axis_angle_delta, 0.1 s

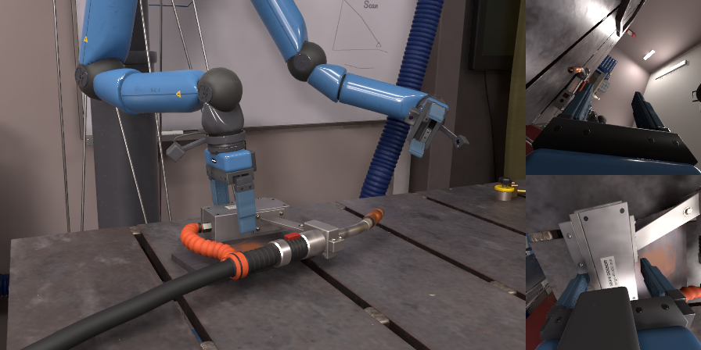R 285 -259 42, 9 5 -99, 75 -66 4, 94. L 573 30 167, 6 -99 -11, 40 -8 91, 70. Camera 665 -1094 333, -36 91 -23, 93 37 1

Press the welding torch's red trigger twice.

right position: 0.1 -0.4 3.7; rotation: 0.00 0.02 1.00 0.5; gripper: 5.4
left position: 0.0 0.0 0.0; rotation: -0.67 -0.74 -0.04 0.1
